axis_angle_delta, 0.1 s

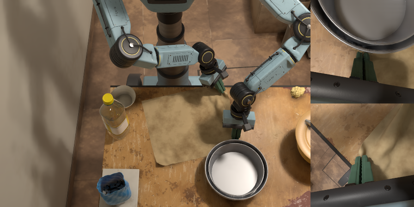R 281 210 31, 23 39 -89, 83 -55 -3, 2. L 498 252 35, 42 -5 -90, -5 -100 3, 2. Camera 1078 71 1468, -45 -8 -89, -4 100 -7

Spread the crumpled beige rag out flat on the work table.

right position: -0.1 0.6 -0.9; rotation: -0.31 -0.38 0.87 2.8; gripper: 0.0
left position: 0.1 0.7 -1.1; rotation: 0.42 -0.30 -0.86 2.9; gripper: 0.5
